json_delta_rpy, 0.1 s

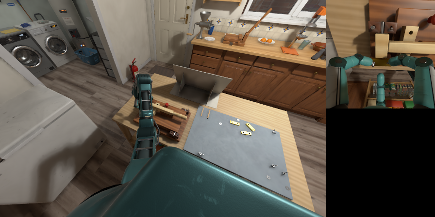R 405 -445 139, 1 1 -100, -89 46 0, 42, tips 0 -30 137, 25 15 137, -25 14 136. Base. Head -64 51. Camera 64 -69 695, 28 -56 -78, -90 -44 0

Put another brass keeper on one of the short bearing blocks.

{"arm": {"position": {"x": 0.5, "y": -0.1, "z": 13.1}}}
